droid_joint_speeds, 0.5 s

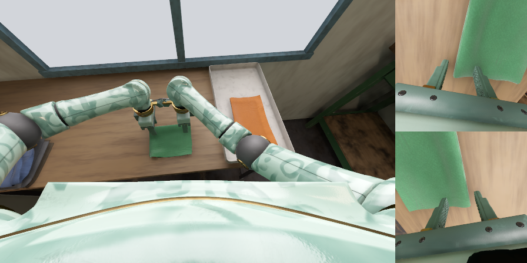R joints 39 -14 -45 65 61 -125 -6, 428 55 815, -7 0 -100, 99 11 -7, 50. L joints 56 39 -79 97 90 -97 3, 417 193 811, -6 -1 -100, -99 -11 6, 49. Torso joints 370. Base. Head 0 64. Camera 117 0 1385, 44 0 -90, 0 -100 0

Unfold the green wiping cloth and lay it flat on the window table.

[0.00, 0.00, -0.03, -0.06, -0.04, 0.09, -0.04, 0.56, -0.03, -0.02, -0.01, -0.03, -0.04, 0.03, -0.01, 0.56, 0.000, 0.000, 0.000, 0.000, 0.00, 0.00]
